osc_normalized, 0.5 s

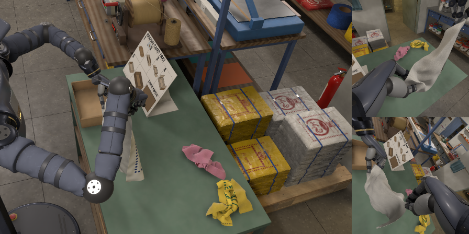R 508 -136 1313, -2 -2 -100, 70 71 -2, 0, tips 13 38 125, 17 49 125, 4 43 122, -10 43 56, -22 42 51. L 456 36 1188, -23 -54 -81, -97 22 13, 0, tips 15 -37 125, 24 -49 125, 7 -51 127, -10 -43 56, -22 -42 51. Base. Camera 224 -1038 2270, 33 62 -72, 93 -36 11

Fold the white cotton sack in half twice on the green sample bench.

[-0.290, -0.110, -0.001, -0.025, 0.068, -0.681, 0.99, 0.000, 0.000, 0.000, 0.000, 0.000, 0.000, 0.000, 0.000, 0.000, 0.000, 0.000, 0.000, 0.000, 0.000, 0.000, -0.067, 0.211, 0.495, 0.584, -0.148, 0.007, 1.00, 0.000, 0.000, 0.000, 0.000, 0.000, 0.000, 0.000, 0.000, 0.000, 0.000, 0.000, 0.000, 0.000, 0.000, 0.000, 0.000, 0.000, 0.000]
